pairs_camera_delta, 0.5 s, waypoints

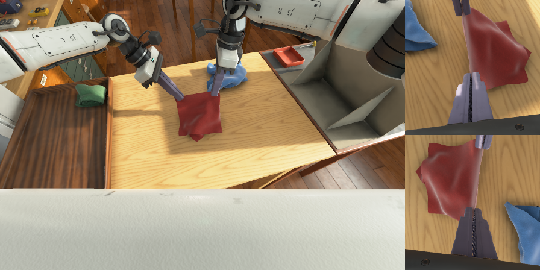R 44 -157 554, -15 53 84, 0 -84 54, 3. L -86 -145 575, 53 46 71, -1 84 -54, 2. Base. Head 0 60. Camera 507, 0 -50 -87

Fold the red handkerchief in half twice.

R: position x=+10 y=+11 z=+58 rotation rx=+1.6 ry=-3.9 rz=+2.6 grip=-3 | L: position x=+7 y=+1 z=+41 rotation rx=+1.7 ry=-6.2 rz=+4.0 grip=-2 | base forward=+0 left=+0 turn_left=+0.0
